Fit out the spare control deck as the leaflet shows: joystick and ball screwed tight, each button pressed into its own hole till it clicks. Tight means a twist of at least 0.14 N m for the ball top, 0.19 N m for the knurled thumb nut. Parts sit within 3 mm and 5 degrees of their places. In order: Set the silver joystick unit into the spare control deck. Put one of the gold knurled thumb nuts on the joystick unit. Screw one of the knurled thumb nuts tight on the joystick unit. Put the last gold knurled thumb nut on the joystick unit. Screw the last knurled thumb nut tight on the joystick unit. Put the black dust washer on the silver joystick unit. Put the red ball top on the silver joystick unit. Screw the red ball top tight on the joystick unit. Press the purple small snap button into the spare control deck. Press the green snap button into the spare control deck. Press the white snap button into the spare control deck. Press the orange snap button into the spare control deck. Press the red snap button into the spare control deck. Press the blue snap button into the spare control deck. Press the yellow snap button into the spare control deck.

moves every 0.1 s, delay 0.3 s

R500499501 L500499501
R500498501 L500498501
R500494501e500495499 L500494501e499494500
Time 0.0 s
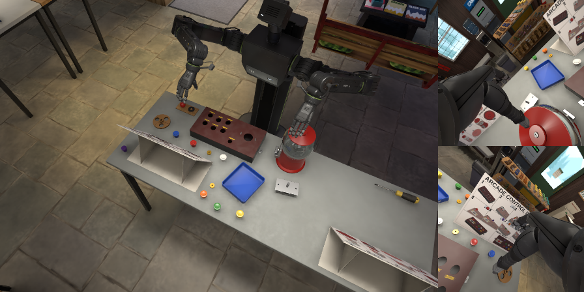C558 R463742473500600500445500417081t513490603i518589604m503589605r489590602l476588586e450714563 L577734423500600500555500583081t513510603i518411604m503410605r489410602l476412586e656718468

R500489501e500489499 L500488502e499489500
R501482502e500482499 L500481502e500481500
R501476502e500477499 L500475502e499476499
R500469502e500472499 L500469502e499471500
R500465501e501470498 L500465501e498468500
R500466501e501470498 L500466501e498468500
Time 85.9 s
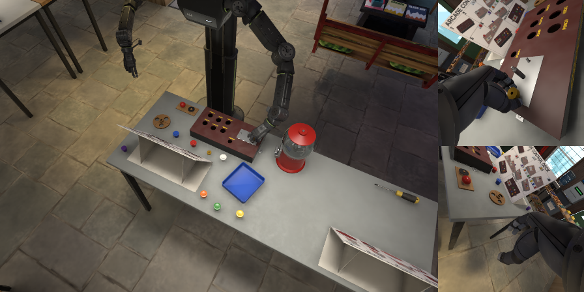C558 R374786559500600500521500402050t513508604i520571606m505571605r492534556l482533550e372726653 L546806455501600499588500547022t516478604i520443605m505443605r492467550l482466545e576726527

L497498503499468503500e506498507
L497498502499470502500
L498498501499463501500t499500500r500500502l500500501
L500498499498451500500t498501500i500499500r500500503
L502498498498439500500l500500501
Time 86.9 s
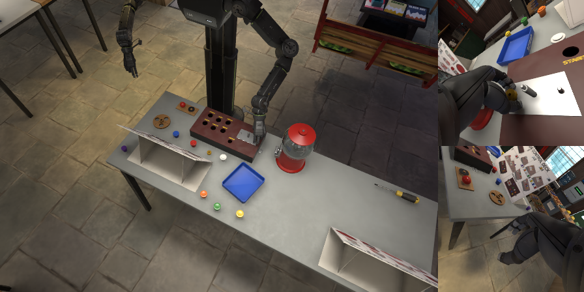C558 R373786559500600500521500402050t513508604i520571606m505571605r492534556l482533550e372726653 L544806455499600500489500599027t515480604i519440606m505440605r492467553l481466547e579730536

L501500501500550499500t500503501i500498501r500500501e526461490
L500500502500563500500t500499500i500499500m500499500
L500500502500562500500t501492498i500502499m500501499r500499499l500500499
L502498501500552501500t501486496i500505498m500505497r500500497l501500498
L504497500499540501500
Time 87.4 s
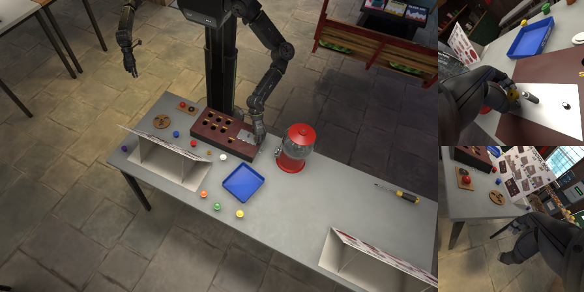C558 R373786559500600500521500402050t513508604i520571606m505571605r492534556l482533550e372726653 L545805455501600498481502598021t513478604i520444605m505444605r492467555l482467550e578733537

L506497499498532501500t500489497i499504499m500508498r500500498l501500498
L505497498498529500500r500500498l500500498
L504497497498535500500t498491497r500500498e493517502
L504497497499544500500t496491497i500503499r500500498l500500498e485532504
L503497498499554502500e475537497
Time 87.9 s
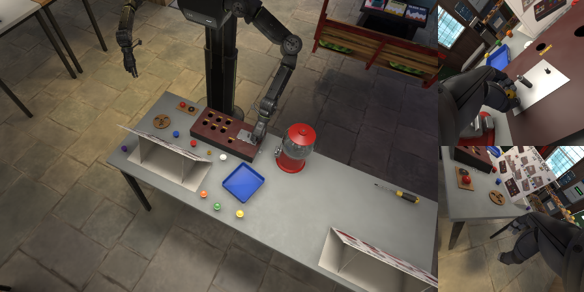C558 R373786559500600500521500402050t513508604i520571606m505571605r492534556l482533550e372726653 L544806456500600500547500588015t515473603i520448604m505443604r492466553l483467548e582717528

L503498498499562503500t492491497r500500498l500499498
L502498498499558503500t495494499i499502500m500504499r500500499l500500499
L500497499499540503500t499499500i499501500m500501500r500500501l500500501
L500498499500512502500t500501500i499500500m500500499
L500498499500480501500t499502500i500499500m500499500
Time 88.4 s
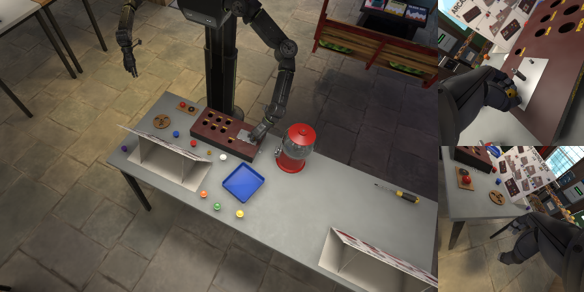C558 R373786559500600500521500402050t513508604i520571606m505571605r492534556l482533550e372726653 L545806456501600500588499548015t519473603i520447604m505444605r492466550l482467545e576726527

L501498500500457501500t498503500i500498500m500498500
L501498501499447500500m500498500
L499498501499447501500e531467512
L498498501498451501500
L498498501498458502500i499502499
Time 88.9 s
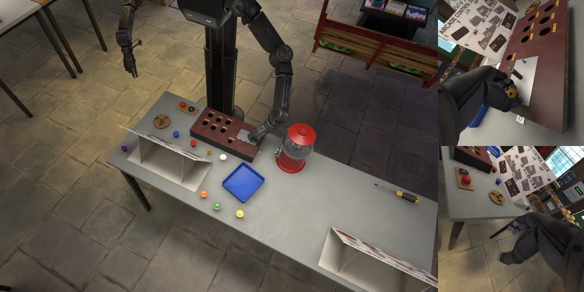C558 R373786558500600500521500402050t513508604i520571606m505571605r492534556l482533550e372726653 L546806455500600500593500536020t520476604i520444605m505442605r492466551l482467546e574728526

L498498503499464503500e509483500
L497498503499469503500i500502499
L498498502499469502500i500502499
L499498501499461501500e499530523
L501498499498449500500i500501500
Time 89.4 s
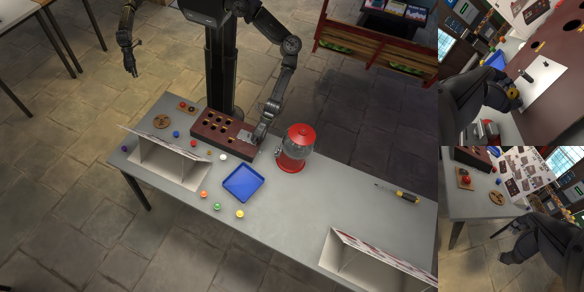C558 R373786558500600500521500402050t513508604i520571606m505571605r492534556l482533550e372726653 L546806455501600499554500584023t518477604i519443604m505441605r492466551l482467546e582716528

L503498498498438499500
L505498498498431499500t494502501i500496502m500500501r500500504l500500503
L504497499498444499500t494499501i500501502l500500504
L503498501498467499500t496499500i500498501m500501500
L502499501499501499500t499500500i500501500r500500502e502499500
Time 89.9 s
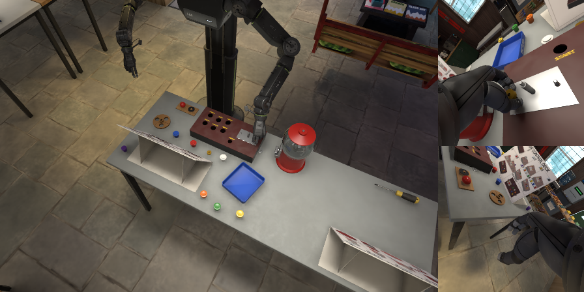C558 R374786559500600500521500402050t513508604i520571606m505571605r492534556l482533550e372726653 L544806456499600500504500600022t518477604i520445604m505440605r492466551l482467546e581727535

L501500501500532499500t500499500i500504500m500506500e520474495
L501500501500553500500t499500500i500505500m500505500
L500500502501564500500m500505500
L501499502500560501500t500495499i500502499m500501499r500500499
L502499502499549501500t500489497i499503499m500504498r500500498l500500498
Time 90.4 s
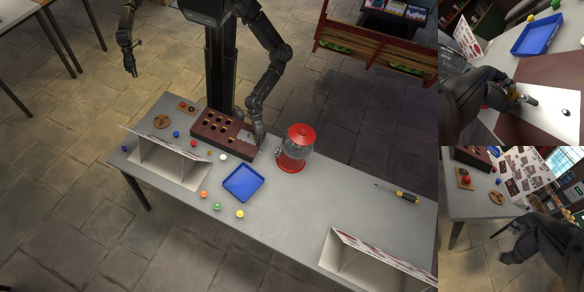C558 R373786559500600500521500402050t513508604i520571606m505571605r492534556l482533550e372726653 L545806455501600498469502595022t513478605i520444605m505442605r492467556l482467550e576736538

L504498501499538501500t501485496i499506498m500507497r500500497l501500498
L505498499498532500500m500508497
L505498498498530500500m500509497r500500498l501500498
L504498497499537500500t499490497m500508498r500500498e491521503
L503497498499547501500t497488496i499506498m500508497r500500498l500500498e483534503
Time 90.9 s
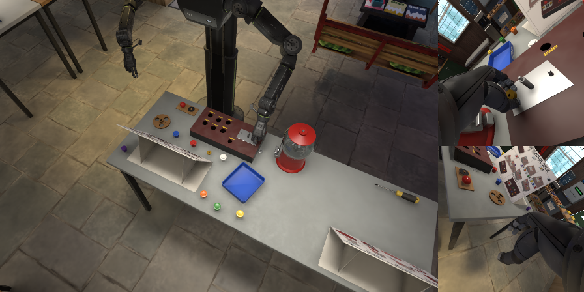C558 R374786559500600500521500402050t513508604i520571606m505571605r492534556l482533550e372726653 L544806456500600500541500591016t513474604i519448605m505443605r492467554l482467549e583718530

L502498499499558502500t495488496r500500498l500500498
L502498499499564503500r500500498
L501497499499556503500t494488496i499507498r500500498l500500498
L500497499500537503500
L500497499500519502500
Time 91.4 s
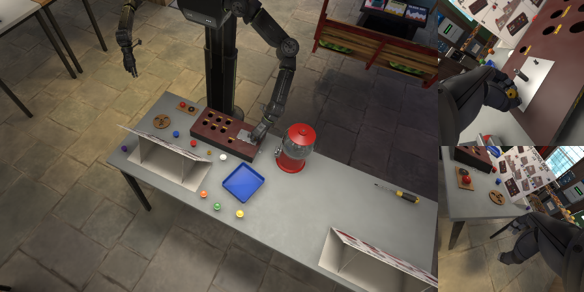C558 R373786559500600500521500402050t513508604i520571606m505571605r492534556l482533550e372726653 L545806455501600500581499559016t517474604i520447605m505445605r492467551l482467546e578724528

Lt493488496r500499499l500499499
hold
L500498499
hold
Lt495488496i499506498m500507498
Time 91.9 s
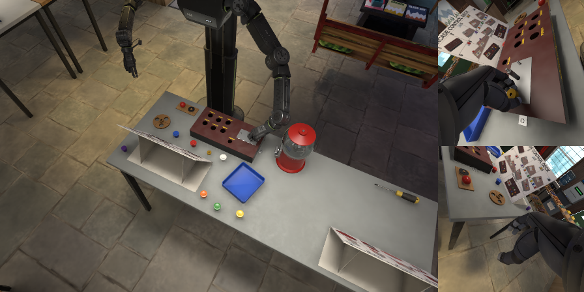C558 R373786559500600500521500402050t513508604i520571606m505571605r492534556l482533550e372726653 L546806455498600500599502513016t516474604i521447605m505444605r492467549l482466544e567730521

L500498499500498500500t497494498i499503499m500503499
L500498499500496500500t500499500i500499500m500499500
L500498499500482500500t500501500
L501499499500463500500t499501500i500498500m500498500
L501499500500450500500t499501500i500498500m500497500e540482528
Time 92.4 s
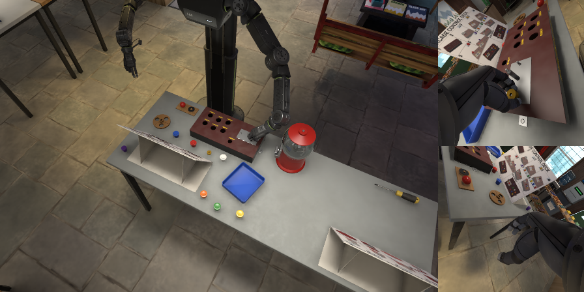C558 R373786559500600500521500402050t513508604i520571606m505571605r492534556l482533550e372726653 L546806455498600500599502513017t515476604i521447605m505444605r492466548l482466543e567730521

L501499502500446500500t499502500i500497500m500496500
L500499503499447500500m500499500
L499499503499453501500e520465499
L498499503498460502500
L497498503498466503500e508488502
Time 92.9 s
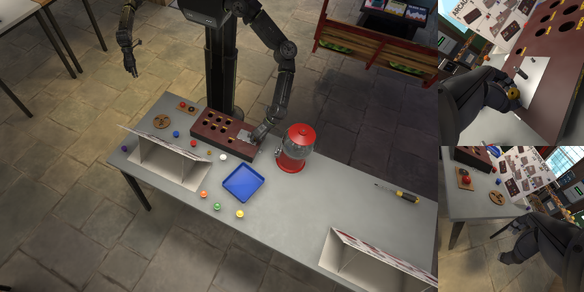C558 R374786559500600500521500402050t513508604i520571606m505571605r492534556l482533550e372726653 L546806455501600500581500559025t515479605i521442605m505440605r492466548l482466543e577726528

L497498503499469503500
L498498502499468502500
L499499500499458501500
L501499499499446500500
L503498498498435499500
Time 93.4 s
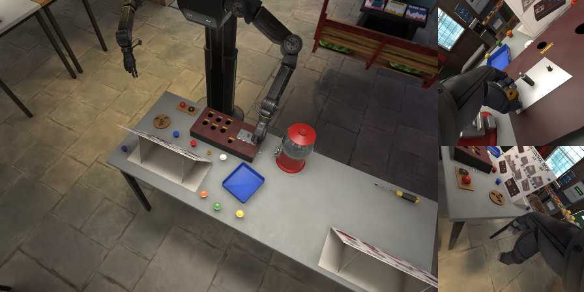C558 R373786558500600500521500402050t513508604i520571606m505571605r492534556l482533550e372726653 L545806456500600500542500591025t515480605i521442605m505441605r492466548l482466543e583717529

L504498499498433499500t498497500i499503500r499500507l500502507
L504498500498450499500t498495499m500502499
L503499501498476499500t499490498i499505499m500505499r500500504l500500504
L502499501499511499500t500485496i499507498m500507498r500499498l501499498
L502500501500539499500t501488497i499505499m500505499l501499498
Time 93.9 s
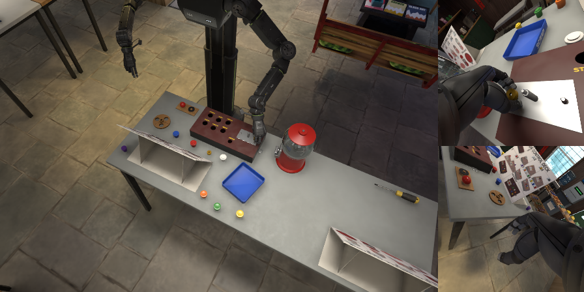C558 R373786559500600500521500402050t513508604i520571606m505571605r492534556l482533550e372726653 L545806455500600499472500596024t514478605i520443605m505441605r492466552l482467547e578733537

L501500501501558499500t500490497i499505499l501500498
L500500501501565500500t500489497r500500498l500500498
L501499501500557501500t500488496i499507498m500505498r500500498
L503498500499545501500m500507498r500500498l500500498
L505498499498535501500r500500498
